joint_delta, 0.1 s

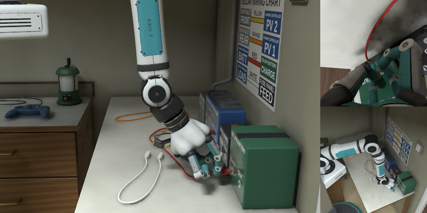R joints 46 67 107 -24 -29 4, 483 -361 44, 51 -24 -82, 74 -35 57, 16, tips 0 28 100, 26 -8 108, 8 6 145, -9 6 145, -25 -8 109. Torso joints 880. Base. Camera -27 -1052 456, 45 85 -28, 89 -46 0

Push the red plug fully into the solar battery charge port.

R495498482493514513504t500500500i500500500m499507503r504506502l501500500 B500500500
